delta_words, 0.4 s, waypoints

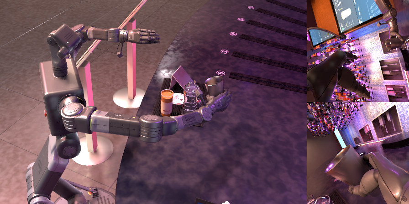R 347 1047 1432, 4 33 94, 94 -32 8, 65, tips 15 7 124, 20 88 125, 4 87 125, -13 87 121, -28 85 109. L 30 860 1635, 98 8 18, -20 41 89, 96, tips 15 12 123, 21 -106 124, 4 -106 125, -13 -107 122, -28 -104 102. Camera 2239, 2 61 79, 100 -3 0

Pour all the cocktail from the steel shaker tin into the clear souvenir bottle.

R left 1 up 13 away 20 tipnear 6 tipright 10 close 14t502542490i499475497m500487498r501493499l500497501 L right 3 down 11 away 9 tipnear 12 ccw 6 tipleft 12
